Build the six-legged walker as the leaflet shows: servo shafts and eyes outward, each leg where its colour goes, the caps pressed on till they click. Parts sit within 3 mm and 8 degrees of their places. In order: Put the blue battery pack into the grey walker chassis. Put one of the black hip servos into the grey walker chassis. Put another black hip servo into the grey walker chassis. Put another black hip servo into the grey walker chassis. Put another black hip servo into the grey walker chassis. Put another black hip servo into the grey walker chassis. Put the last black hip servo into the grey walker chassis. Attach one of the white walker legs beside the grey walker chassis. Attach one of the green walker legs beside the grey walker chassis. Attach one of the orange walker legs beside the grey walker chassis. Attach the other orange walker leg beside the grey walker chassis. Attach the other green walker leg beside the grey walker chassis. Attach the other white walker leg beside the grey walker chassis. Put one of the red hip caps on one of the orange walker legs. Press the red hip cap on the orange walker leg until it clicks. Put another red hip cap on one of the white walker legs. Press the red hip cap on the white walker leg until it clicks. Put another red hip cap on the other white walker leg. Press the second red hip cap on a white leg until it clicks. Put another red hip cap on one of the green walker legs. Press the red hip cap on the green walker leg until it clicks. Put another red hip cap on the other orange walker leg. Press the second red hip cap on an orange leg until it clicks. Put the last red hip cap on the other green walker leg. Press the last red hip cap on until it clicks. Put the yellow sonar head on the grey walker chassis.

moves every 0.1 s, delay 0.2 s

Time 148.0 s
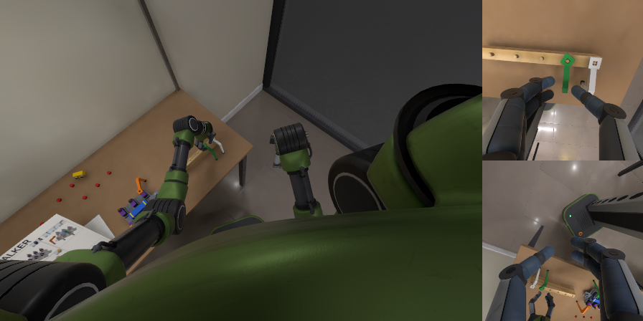C568 R536673328502599487487488402025t500478646i512521647m488521647e558650243 L457720366496600495566506575025t500522646i512480647m488479647e445647270

L499509499501500500500
L500505499
hold
L500501499
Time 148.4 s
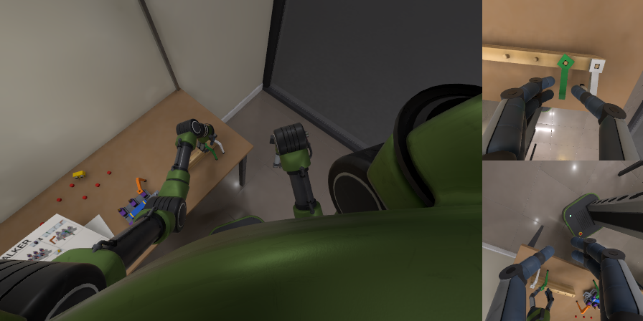C568 R536673328502599487487488402025t500478646i512521647m488521647e558650243 L457724366496600496566506575025t500522646i512480647m488479647e446647271

hold
hold
hold
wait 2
L499499498
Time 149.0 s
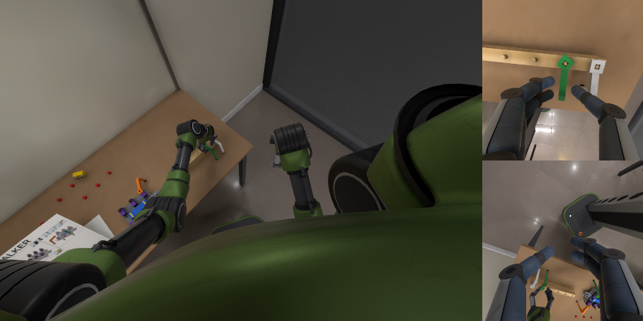C568 R536673328502599487487488402025t500478646i512521647m488521647e558650243 L457725366496600496566506575025t500522646i512480647m488479647e446647271

hold
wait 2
L499503499
L499507499
L499511499
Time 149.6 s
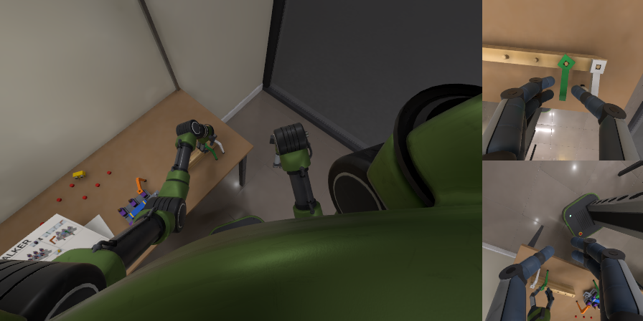C568 R536673328502599487487488402025t500478646i512521647m488521647e558650243 L457725366496600496566506575025t500522646i512480647m488479647e445647271

L500512499
L500512499
L500510499t500495500i500506500m500505500
L500507499t500494500m500506500
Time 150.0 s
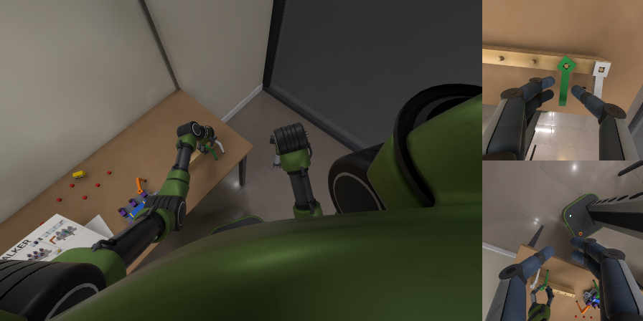C568 R536673328502599487487488402025t500478646i512521647m488521647e558650243 L457729366496600496566506575025t500522646i512480647m488479647e445646273

L500505500t500494500i500507500
Lt500494499i500507499m500506499
Lt500494500i500507500m500506500
Lt500494500i500506500m500505500
